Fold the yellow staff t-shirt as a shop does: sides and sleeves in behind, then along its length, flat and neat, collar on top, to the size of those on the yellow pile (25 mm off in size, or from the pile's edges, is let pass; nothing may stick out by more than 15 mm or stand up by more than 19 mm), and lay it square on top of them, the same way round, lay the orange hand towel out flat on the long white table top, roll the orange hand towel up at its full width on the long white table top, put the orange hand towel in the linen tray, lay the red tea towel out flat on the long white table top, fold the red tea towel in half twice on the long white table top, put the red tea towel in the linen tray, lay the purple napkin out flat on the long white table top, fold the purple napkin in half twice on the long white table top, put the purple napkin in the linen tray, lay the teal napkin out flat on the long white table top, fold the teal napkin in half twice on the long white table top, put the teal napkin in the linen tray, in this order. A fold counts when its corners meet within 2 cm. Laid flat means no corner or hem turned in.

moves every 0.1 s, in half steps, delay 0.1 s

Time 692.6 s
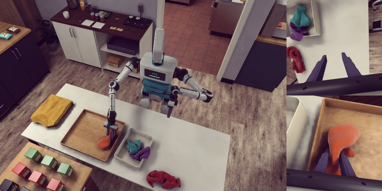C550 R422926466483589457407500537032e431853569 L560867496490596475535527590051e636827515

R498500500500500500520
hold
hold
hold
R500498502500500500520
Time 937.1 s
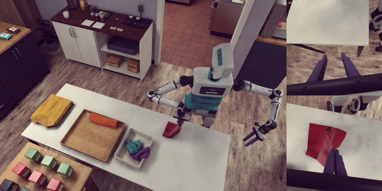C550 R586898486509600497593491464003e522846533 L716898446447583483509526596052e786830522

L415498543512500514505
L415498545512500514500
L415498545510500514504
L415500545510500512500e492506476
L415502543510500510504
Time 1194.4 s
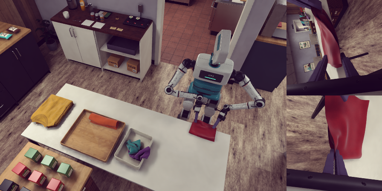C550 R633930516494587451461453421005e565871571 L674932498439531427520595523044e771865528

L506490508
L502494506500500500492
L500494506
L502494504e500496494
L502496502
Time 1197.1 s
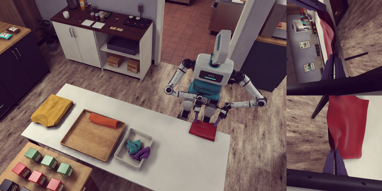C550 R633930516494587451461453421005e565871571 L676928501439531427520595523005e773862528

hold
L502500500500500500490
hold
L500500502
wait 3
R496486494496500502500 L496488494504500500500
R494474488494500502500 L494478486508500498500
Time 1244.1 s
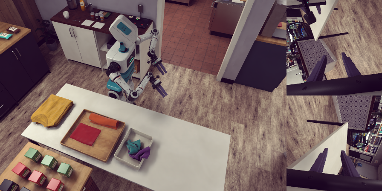C550 R562888564562547437533412467045e486859541 L565879637557557441460582541051e541826747

B553500500
B557500500
B560500500
B563500500
B565500500
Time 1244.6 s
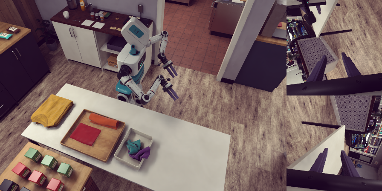C550 R592888553562547437533412467045e516859529 L594879625558557441460582541051e571826735

B567500500
B569500500
B571500501
B572500501
B573500500
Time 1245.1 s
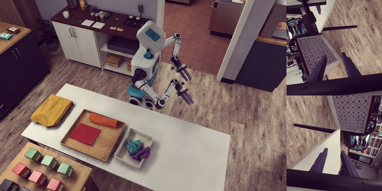C550 R627888539562547437533412467045e552859515 L629879612558557441460582541051e606826721

B574500500
B574500500
B573500500
B572500500
B571500501
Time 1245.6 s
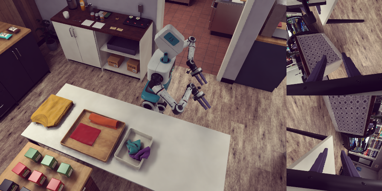C550 R665888524562547437533412467045e589859500 L667879597558557441460582541051e644826706

B570500501
B568500500
B566500500
B564500500
B561500500
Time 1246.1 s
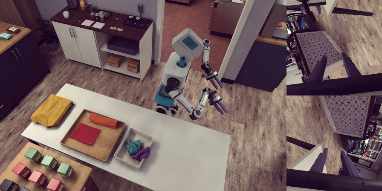C550 R700888510562547437533412467045e624859487 L702879583558557441460582541051e679826693

B558500500
B554500500
B551500500
B547500500
B543500501
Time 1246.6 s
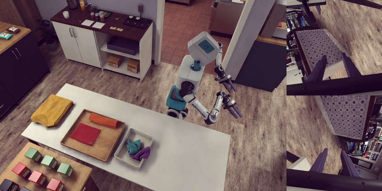C550 R729888499562547437533412467045e652859476 L731879572558557441460582541051e706826682

B538500501
B533500500
B529500500
B524500500
B519500500
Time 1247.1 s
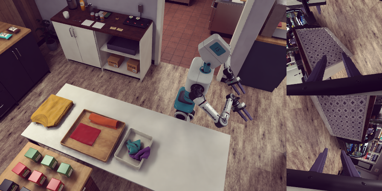C550 R747888493562547437533412467045e669859470 L749879565558557441460582541051e723826676

B514500500
B509500500
hold
B501500497
B500500491
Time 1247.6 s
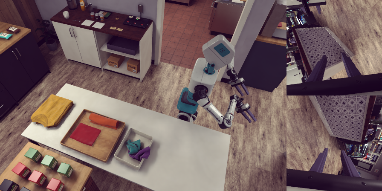C550 R752888490562547437533412467045e672859468 L754879563558557441460582541051e727826674

B501500484
B502500478
R500500498 L500500498 B502500471
B502500464
B502500458
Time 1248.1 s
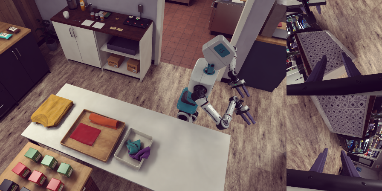C550 R745888481557547432531412465045e662859464 L753879553553557437464582544051e737826664

L500500498 B503500453
B503500448
R498500498 B503500443
L498500500500502500500 B504500438
L498500500 B504500433
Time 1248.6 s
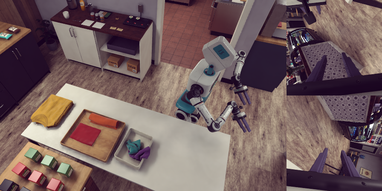C550 R725888459542547422523412459045e640859459 L747879528539557428473582550051e754826639

B504499429
B504499426
B504500423
R500500500500502500500 B504500421
L500500500 B504500419
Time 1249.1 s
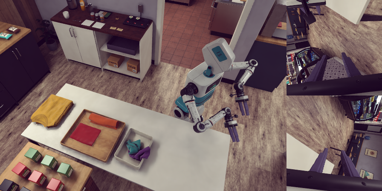C550 R690888436519547414511412454045e608859461 L731879496517557420489582556051e769826601

B505500418
B505499417
B505499417
B504500417
B504500418
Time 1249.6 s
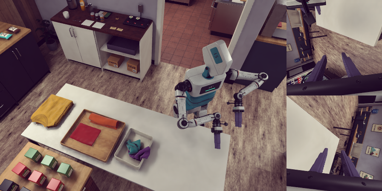C550 R645888423491547412495412453045e575859472 L703879468491557418507582557051e772826555

B504500420
B505500422
B505500424
B504499427
B503499431
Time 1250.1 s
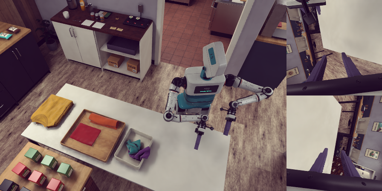C550 R601888425465547419482412457045e549859492 L669879450467557425523582552051e761826513

B503500435
B504500440
L502500500 B503500445
B503500450
B502500455
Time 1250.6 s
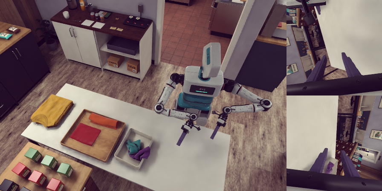C550 R568888435447547429472412462045e534859512 L640879444450557435535582545051e745826485

R502500500 B502500461
L502500500 B502500468
R502500500 B502500474
B501500480
B501500487
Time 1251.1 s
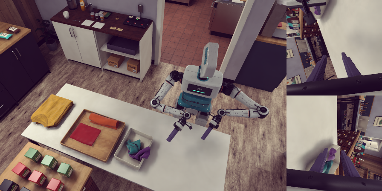C550 R552888444438547437467412466045e528859523 L624879443442557442540582540051e735826472

R502498498500498500500 L502500500500498500500 B500500494
R502500498
hold
hold
hold
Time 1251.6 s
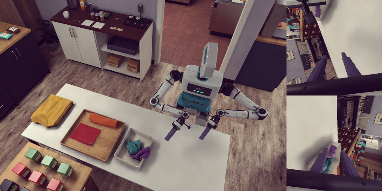C550 R550888445438547437467412467045e527859524 L623879443442557442541582540051e734826470

R488520482496508504500
R477542464494514508500
R473550458492516510500
R473548458492518510500
R473548460492518508500
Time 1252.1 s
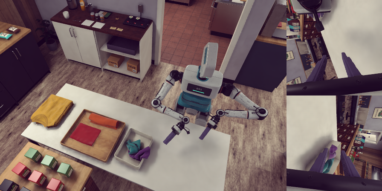C550 R545897438429540443469408474045e535863521 L622879443442557442541582540051e733826470

R475550460492516508505
R469548467492514510500
R466542473492510510509
R462538477494508508500
R462540477494510508504
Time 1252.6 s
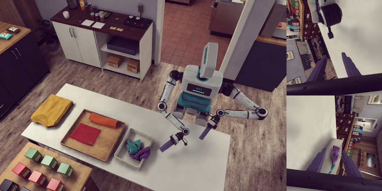C550 R536909429418529451475404484054e547868517 L622879443442557442541582540051e733826470

R464540475494510508500
R468536477496508508500
R480522486498504504500
hold
R500502500
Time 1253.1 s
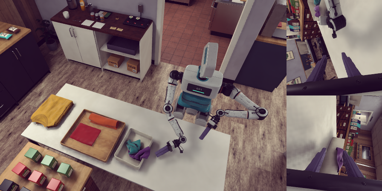C550 R528917424413522457480402489058e559870514 L622879443442557442541582540051e733826470

hold
hold
B500500498
B500500493
B500500489
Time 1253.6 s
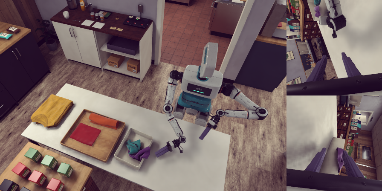C550 R528918424413523457480403489058e558870515 L622879443441557442541582540051e733826470

B500500487
B500500486
B500500487
B500500490
B500500494
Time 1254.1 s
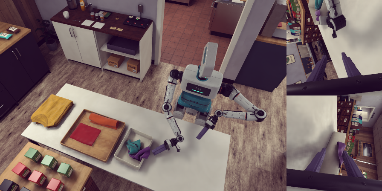C550 R521918430411523461479403490058e555870519 L616879444439557445543582538051e728826465

hold
hold
B500500500
B500500498
B500500497
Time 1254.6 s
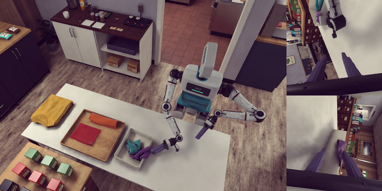C550 R520917431410523462479403491058e555870519 L615879445438557446543582537051e727826464

B500500497
B500500497
B500500496
B500500495
B500500495
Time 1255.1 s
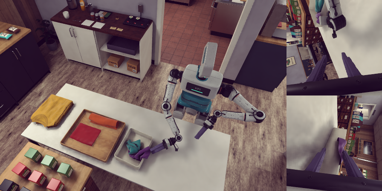C550 R518918432410523463479403491058e554870521 L613879445437557447544582537051e726826463

B500500495
B500500494
B500500494
B500500493
B500500493
